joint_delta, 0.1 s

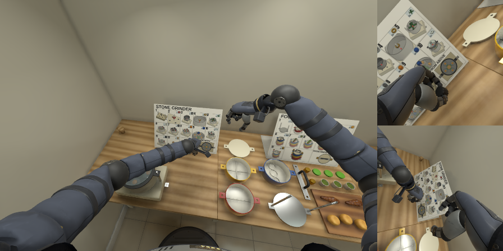R joints 47 51 -42 109 70 -71 -2, 531 -200 376, 0 0 -100, 70 71 0, 27, tips 14 18 124, 15 75 126, 6 44 74, -10 40 66, -22 39 60. L joints 45 6 -79 58 20 -42 48, 574 -44 83, 1 0 -100, -92 40 -1, 11, tips 16 -29 124, 15 -67 125, 7 -44 66, -10 -42 59, -21 -40 53. Torso joints 922. Base. Head 0 49. Camera 129 0 831, 66 0 -75, 0 -100 0

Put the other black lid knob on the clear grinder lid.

R500500500500500500500501t499499500i500500500m500500500r500500500l500500499 L503542513601497432515489t500490497i501509497m500500499r500499499l500499498 B500500500 E499500
